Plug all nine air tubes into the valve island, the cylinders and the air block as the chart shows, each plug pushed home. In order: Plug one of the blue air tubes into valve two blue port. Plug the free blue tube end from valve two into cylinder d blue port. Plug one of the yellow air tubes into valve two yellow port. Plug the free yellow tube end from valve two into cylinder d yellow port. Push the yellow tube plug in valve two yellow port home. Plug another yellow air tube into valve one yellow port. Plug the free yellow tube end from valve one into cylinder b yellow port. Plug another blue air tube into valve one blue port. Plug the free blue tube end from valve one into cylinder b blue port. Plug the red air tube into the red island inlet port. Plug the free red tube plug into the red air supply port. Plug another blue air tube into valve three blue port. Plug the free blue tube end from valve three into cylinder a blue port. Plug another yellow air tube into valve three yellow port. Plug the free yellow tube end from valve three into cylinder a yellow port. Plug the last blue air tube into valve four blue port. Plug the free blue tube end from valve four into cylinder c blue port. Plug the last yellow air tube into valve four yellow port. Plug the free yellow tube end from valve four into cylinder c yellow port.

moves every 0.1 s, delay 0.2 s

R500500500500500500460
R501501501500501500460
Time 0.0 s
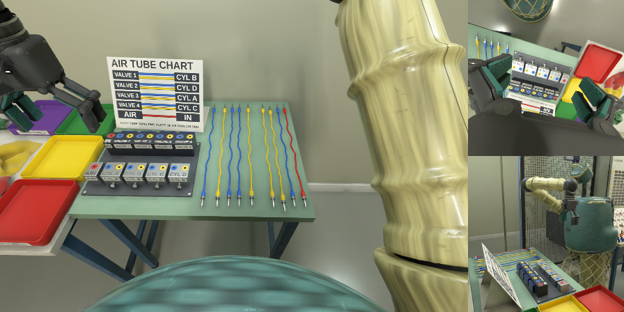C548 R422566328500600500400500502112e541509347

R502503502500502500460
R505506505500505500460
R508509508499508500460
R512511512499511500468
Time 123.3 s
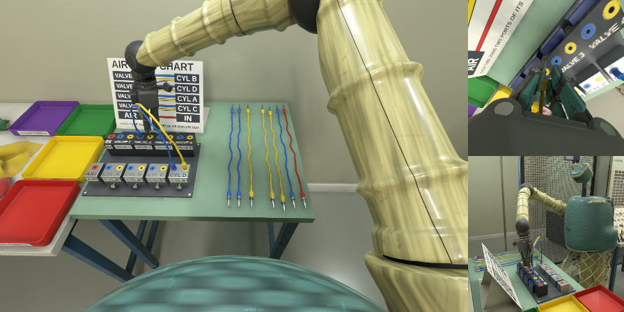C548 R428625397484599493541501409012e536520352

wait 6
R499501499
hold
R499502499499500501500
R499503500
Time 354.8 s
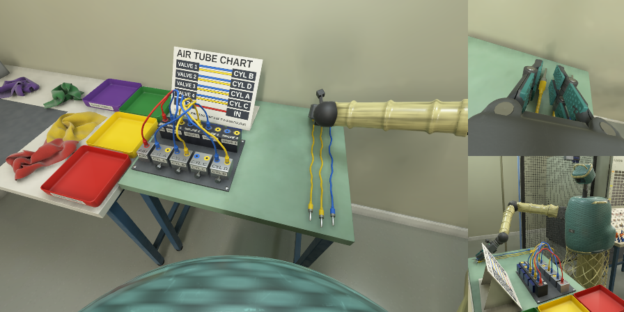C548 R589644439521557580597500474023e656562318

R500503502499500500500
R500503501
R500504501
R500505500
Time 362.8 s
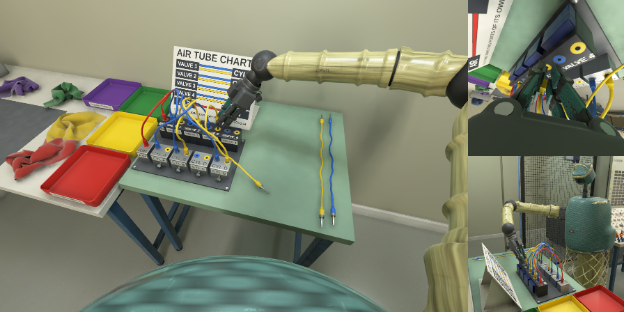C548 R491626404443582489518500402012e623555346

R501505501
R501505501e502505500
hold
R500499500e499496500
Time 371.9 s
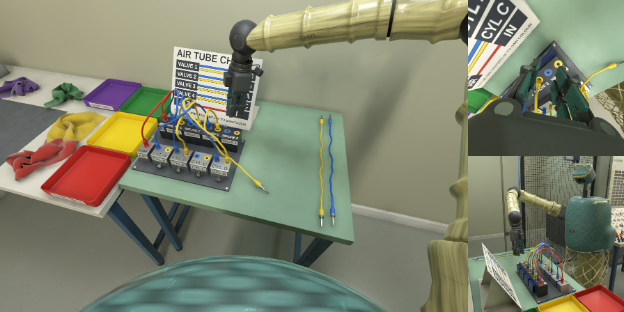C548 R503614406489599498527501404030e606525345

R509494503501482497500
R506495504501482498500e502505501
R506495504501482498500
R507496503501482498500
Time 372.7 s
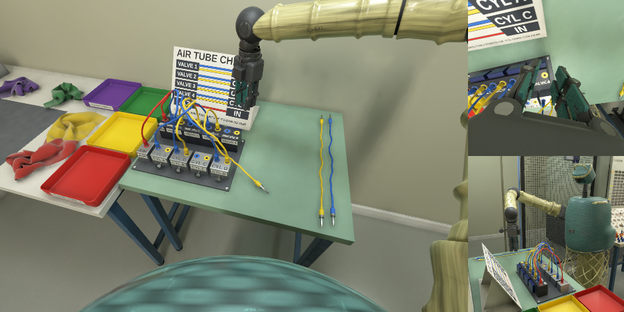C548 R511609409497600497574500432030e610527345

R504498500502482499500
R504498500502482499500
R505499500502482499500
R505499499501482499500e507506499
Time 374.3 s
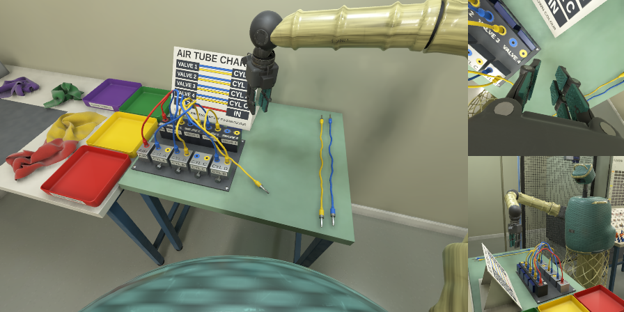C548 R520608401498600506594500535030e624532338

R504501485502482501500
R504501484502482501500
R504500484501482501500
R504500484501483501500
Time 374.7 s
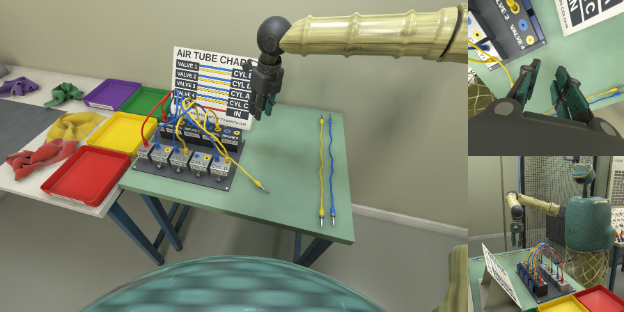C548 R523609395494600508581500559030e630535335

R504501484501483501500
R503502483500482501500
R503502483500482501500e513510492
R503501483501482501500
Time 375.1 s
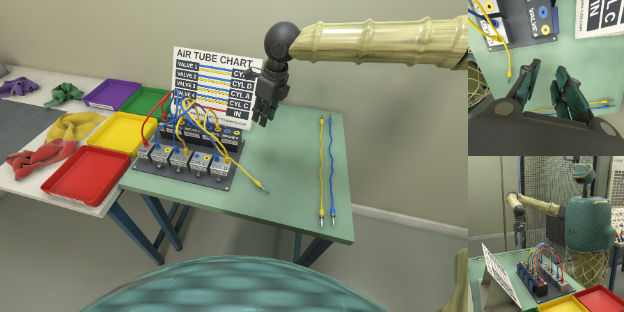C548 R524609388491599507562500579030e636537331

R504501483501482502500
R503500482500482502500
R502502482500482502500
R501502484500482502500
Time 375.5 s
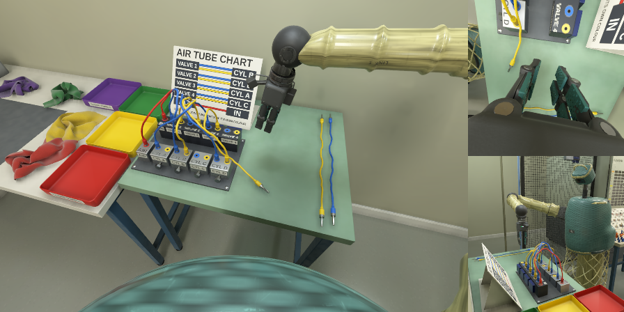C548 R526609380487599506538500593030e642540327

R501503484500482502500
R501502485500483502500
R500502486500483502500
R500502488500482502500e506510498
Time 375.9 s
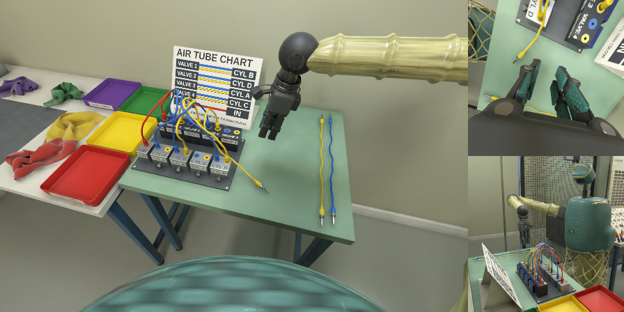C548 R527610373483598502511500599030e646543324

R500501490499482502500
R500502491499482502500
R500502491499482502500
R499502491499482503500
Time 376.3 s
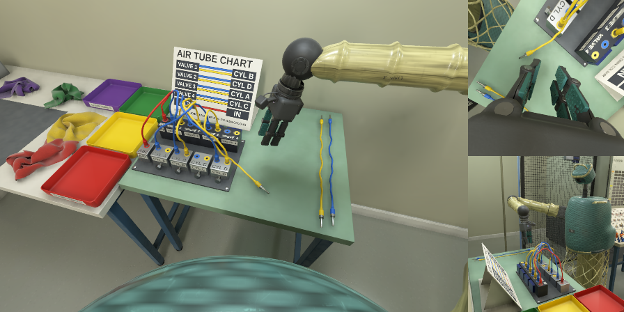C548 R527612368480598497484500599030e649547323

R498503492499483503500
R498504493499483502500
R498504493499482502500
R498504494498482502500e498511504
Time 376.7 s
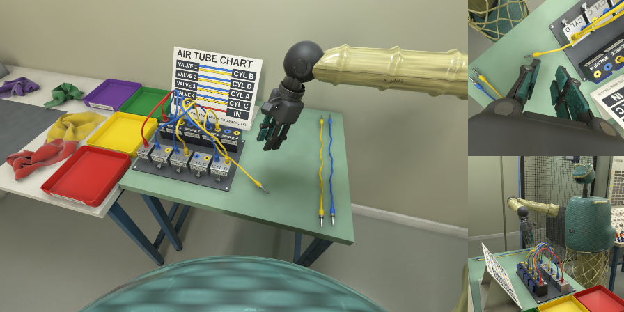C548 R527613364478597490458500591030e650550323

R498504494498482502500
R498505494498482502500
R497505494498483502500
R497505494498483502500
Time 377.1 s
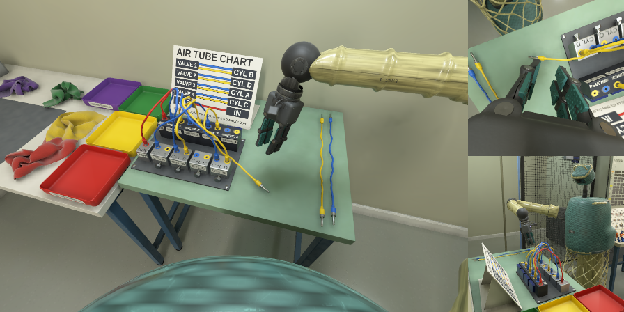C548 R526614361479596482435500576030e649553324

R498505494497482502500
R498506494497482502500
R498507496497482502500
R498507497497483501500
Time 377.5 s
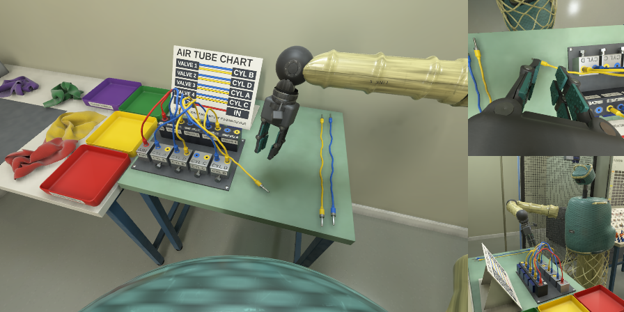C548 R525616359482594473417500556030e647555327

R498508496497483501500
R498508496496482501500
R498508496496482501500
R498509496496483501500e488510512
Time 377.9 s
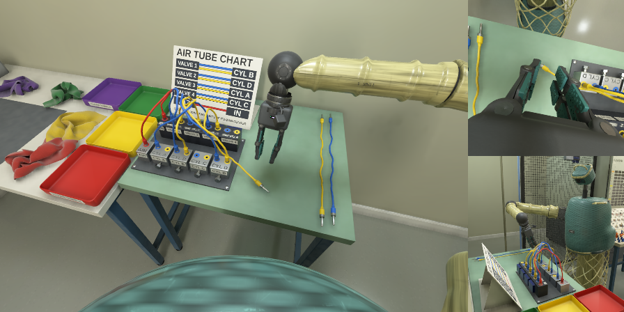C548 R525620357488593464405500532030e643558331

R498509496496483500500
R498509497496483500500
R498510496495483500500
R498510495495482499500
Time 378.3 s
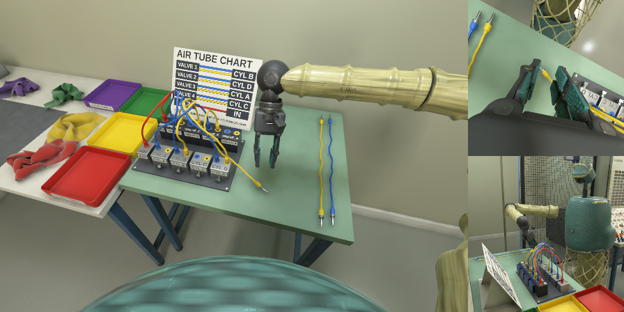C548 R524625356497590456400500505030e638563336

R497512495495483499500
R496514495494483499500
R496517495493483498500
R497519496493484497500e477504515
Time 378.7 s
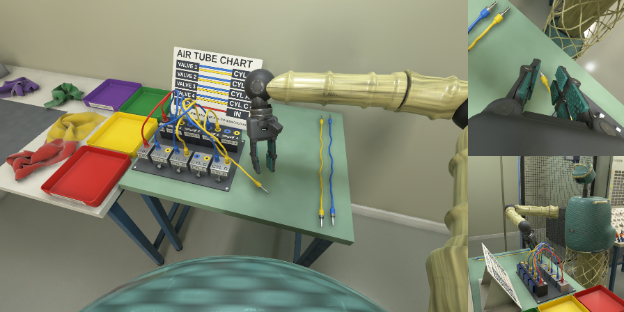C548 R523630354510586450402500479030e631566342

R498520496494486497500e475494514
R498516496495488497500e478488512
R499508497497493498500
hold
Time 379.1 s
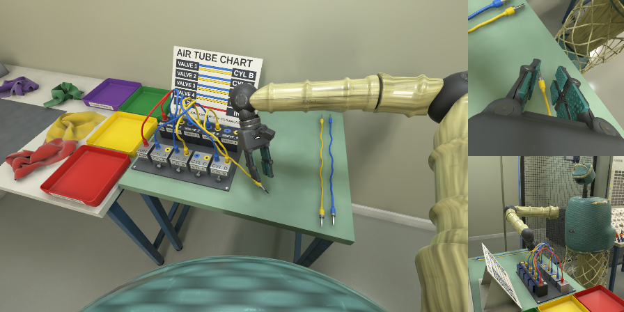C548 R522637352526580446409500457030e621566348

R500501500
hold
hold
hold
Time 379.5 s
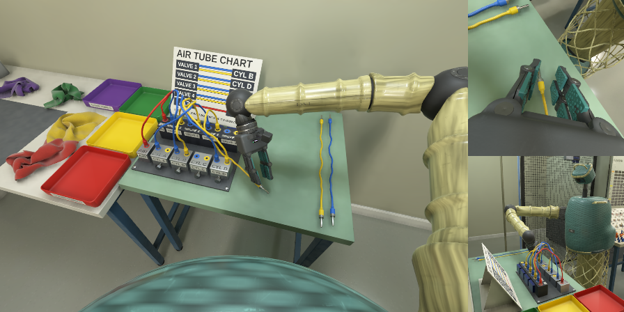C548 R522639351529579445411500454030e617566350

R500503499499498500500e495493502
R500505498498497499500
R499503499499498499500e495494502
hold
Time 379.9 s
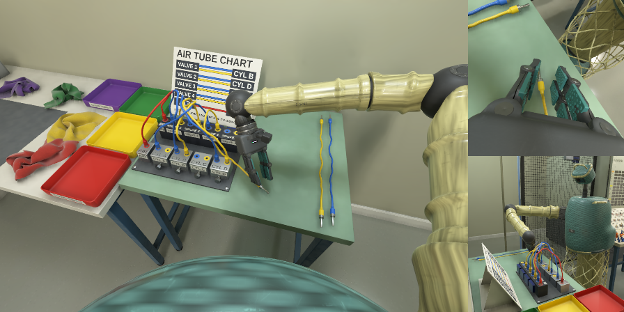C548 R522640351530578445412500452030e617565350

hold
hold
hold
R500502500
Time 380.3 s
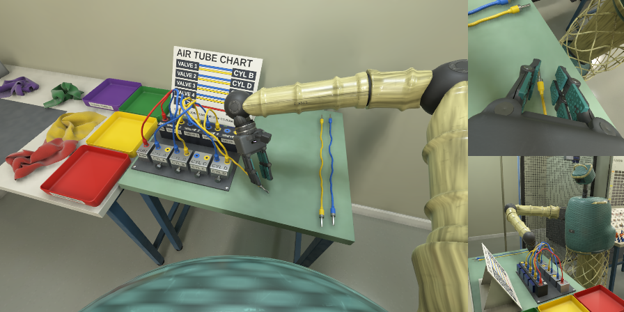C548 R522640351531578445413500451030e615562351

R501505500
R500506500
R500506500
R500505500
R500505500
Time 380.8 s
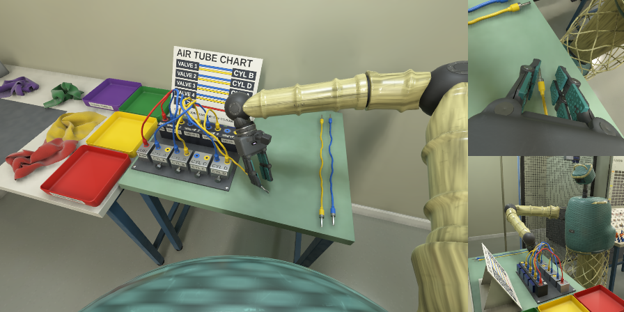C548 R522642351531578445413500451030e615563351

R500506500
R500506500
R500506500
R499505501
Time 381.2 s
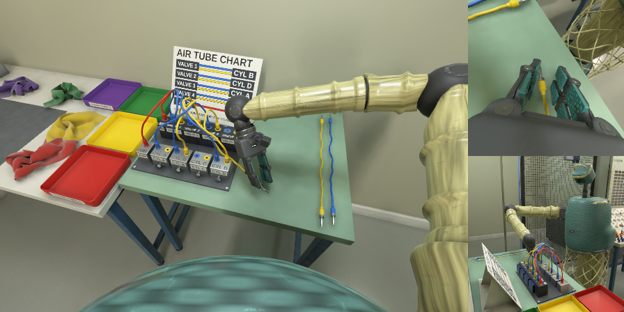C548 R522644351531578445413500451030e615565351

R499505501
R499505501
R500505501
hold
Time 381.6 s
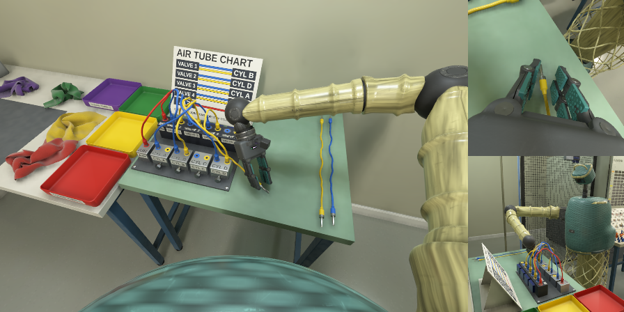C548 R522647351531578445413500451030e615566352

hold
hold
R499500500500500500469
hold
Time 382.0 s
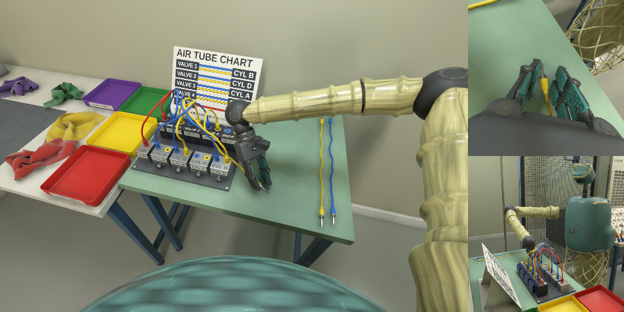C548 R522648352531578445413500451030e614567352

hold
hold
hold
hold
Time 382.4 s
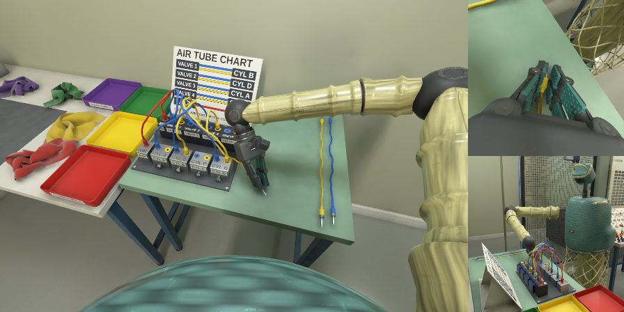C548 R522648352531578445413500451012e614567352

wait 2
R500496500
R500491502499500500500
R498484505
R496478508498500499500e492479502
R495473507497500498500e487468503
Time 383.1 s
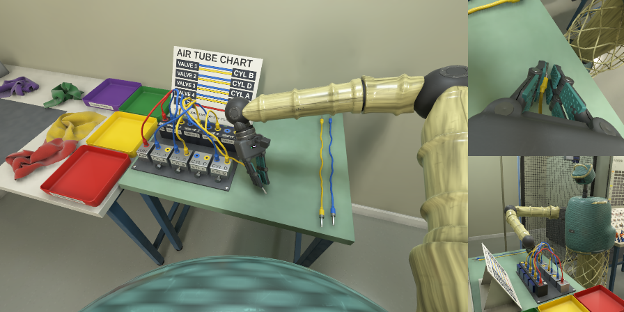C548 R522646352531577445413500451012e614566352

R494469504497500498500
R493469501497499498500e488475501
R493471501496499498500e483467501
R492470501495499497500
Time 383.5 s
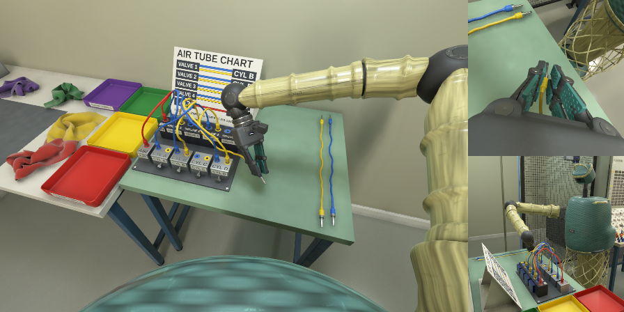C548 R520634355533575442413500451012e611556352

R492468500495499497500
R492469498495498497500e487484501
R491469498495498497500e482472499
R489469497495498497500e478466498
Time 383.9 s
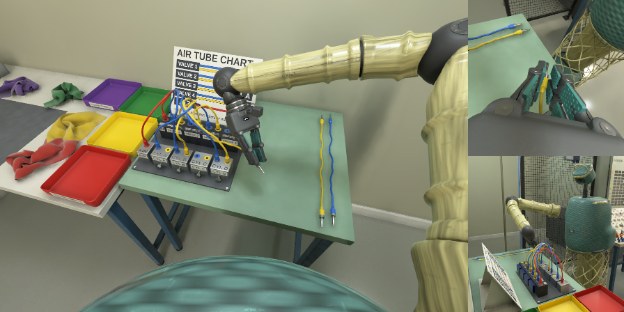C548 R517620355536569438414500449012e604545353

R488468497496499497500
R490470498496499497500
R492472498496498498500
R490471498497498498500
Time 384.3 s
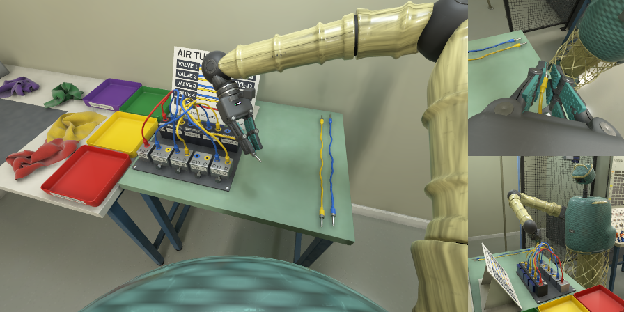C548 R512607354541563434415500447012e597533352

R487470498498499498500e487484497
R486469499498500499500
R487470499
R487472500499502500500
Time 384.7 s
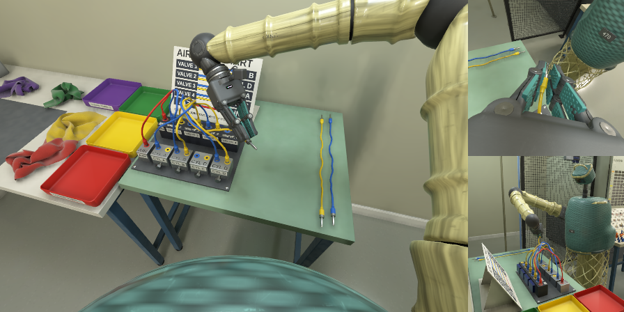C548 R507593353544560433416500445012e591526352

R486473500500504499500e489481495
R485473501500505500500e488478493
R484472503500507500500
R484473503500508500500e492483493
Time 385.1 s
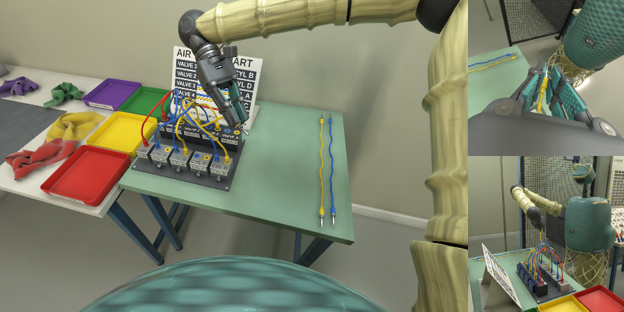C548 R501581353542559431414500449012e586520350

R484473503500509500500
R483474503500510500500
R482475505500511500500
R480479506500513500500e497499500
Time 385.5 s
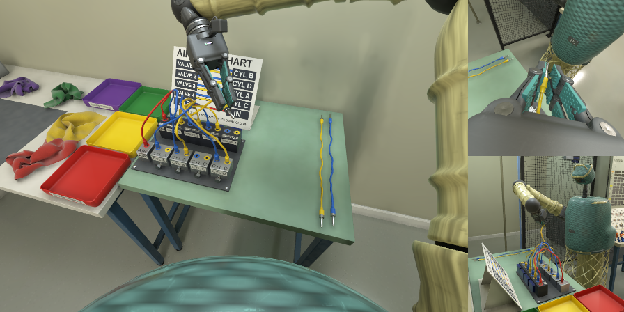C548 R494569355533559426408500460012e582512347

R477483506500514500500e503519509
R475488505500515500500e507532516
R474494505500515501500e506532515
R474499503501515501500e504523510
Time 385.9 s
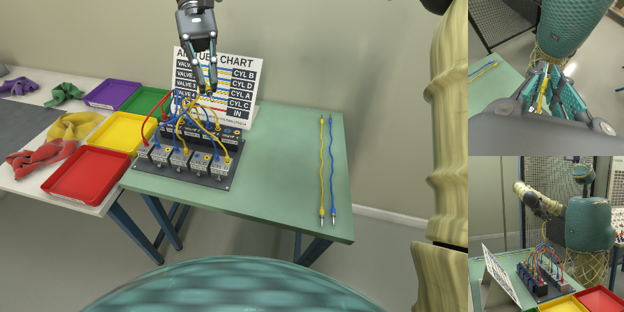C548 R485560357518560422402501478012e581512348

R475502501503516501500
R476503500505516500500
R477503499506515500500e504502500
R476503498506514500500e505510503
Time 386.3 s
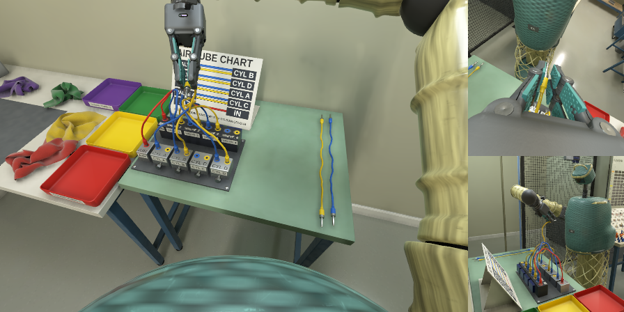C548 R474560358500562422400500501012e582521352

R476504499507514500500e504511504
R476504499508514499500e503508503
R476504498509514499500e501506503
R475505499509513498500e497505503
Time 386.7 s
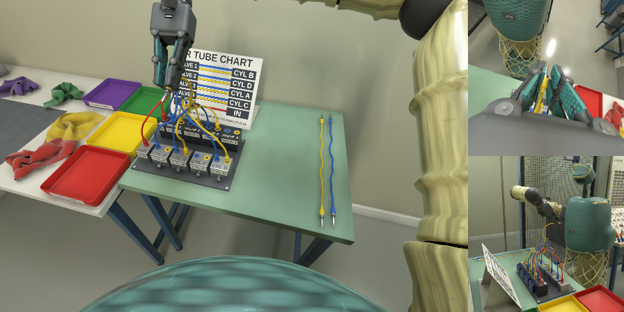C548 R463561358485569430402500522012e583523352

R476506501510511497500e492501502
R477509501512509496500
R478511501513508495500
R480512502514506494500
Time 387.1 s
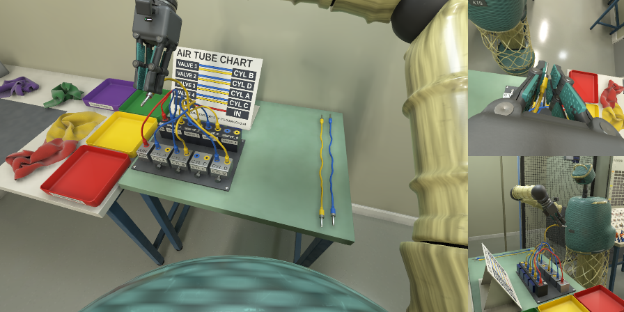C548 R453563358477579443408500539012e581525353

R482515503514505493500
R483518503514505493500
R484518502514504493500
R486517501514503493500
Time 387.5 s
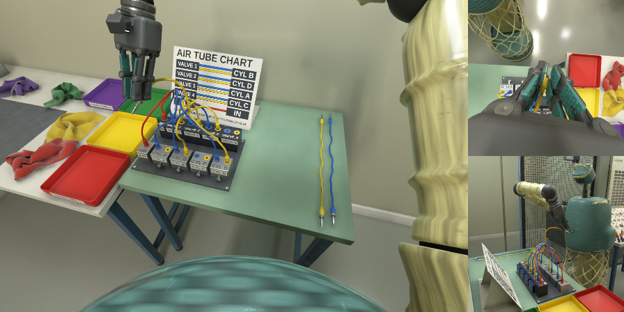C548 R444570359481590462412501547012e573516351

R487518500514503493500
R488520500514503492500
R489521501514502492500
R490521500514502492500
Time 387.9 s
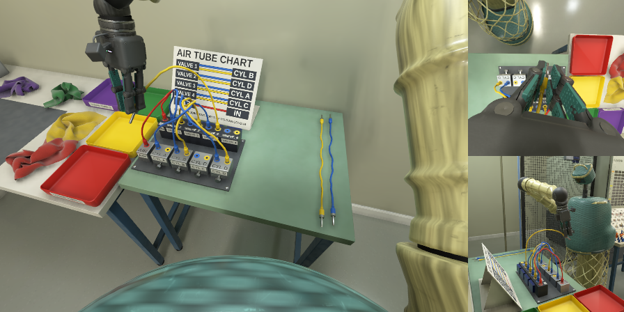C548 R438578360489598482414500551012e563507347

R493522500514502492500
R495523501513501492500
R497523502513500492500
R498524503513500491500
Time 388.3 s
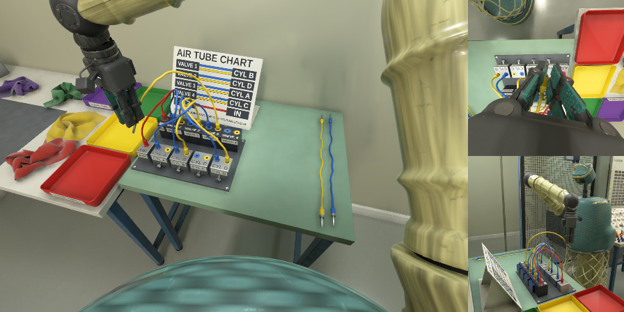C548 R435588360502600503416500554012e550499342

R500525504513499491500
R501526507514498492500e467489485
R503527510514497492500
R504527511513497492500
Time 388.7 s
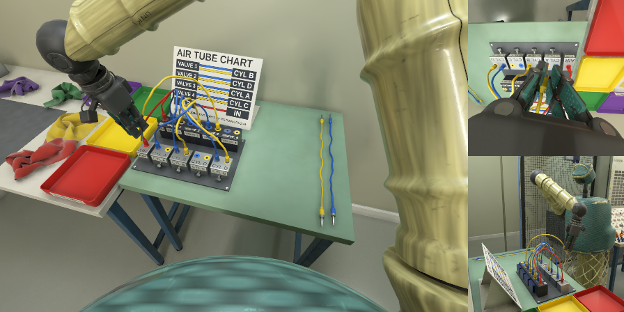C548 R434599362514596522415500553012e537494337

R505528511512498493500
R505530510512499493500
R504530509511499494500e472511499
R503528511510499495500e485524513
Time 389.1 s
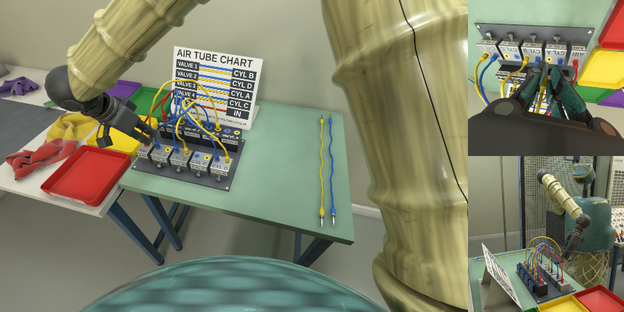C548 R436611367524588540414500550012e523493332

R505526515509500495500e495532522
R506520519506500497500e499526518
R505514518504500498500e504521516
R503509511e507518515
